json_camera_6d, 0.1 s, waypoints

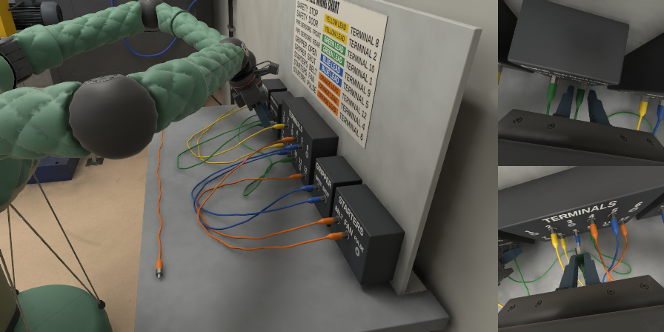R 45 -125 1083, 43 74 52, 18 50 -85, 13. L 66 -163 1300, 42 74 53, 18 50 -85, 27. Base. Camera 600, 0 -86 -51
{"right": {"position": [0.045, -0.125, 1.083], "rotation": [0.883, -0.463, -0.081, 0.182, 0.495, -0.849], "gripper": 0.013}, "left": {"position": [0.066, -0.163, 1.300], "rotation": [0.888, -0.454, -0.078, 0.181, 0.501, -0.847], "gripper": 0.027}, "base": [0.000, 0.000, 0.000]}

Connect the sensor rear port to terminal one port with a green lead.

{"right": {"position": [0.044, -0.125, 1.082], "rotation": [0.883, -0.463, -0.081, 0.182, 0.495, -0.849], "gripper": 0.000}, "left": {"position": [0.061, -0.172, 1.295], "rotation": [0.885, -0.459, -0.075, 0.188, 0.499, -0.846], "gripper": 0.027}, "base": [0.000, 0.000, 0.001]}
